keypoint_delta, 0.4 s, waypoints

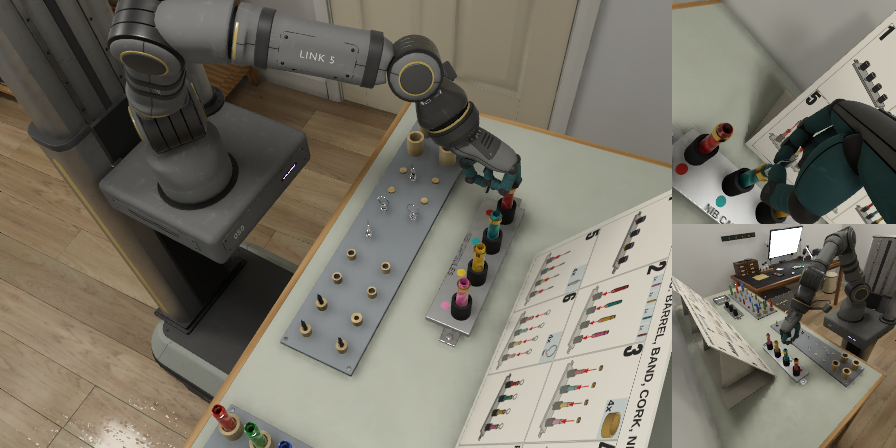R 135 660 521, -1 100 1, 88 1 -48, 0, tips 15 30 91, 16 44 92, 5 37 56. Base. Camera 1636, -9 80 59, 99 12 0

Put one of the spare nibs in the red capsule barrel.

R541516530498501500506501496t500503499i500496498m500500500 B500500500
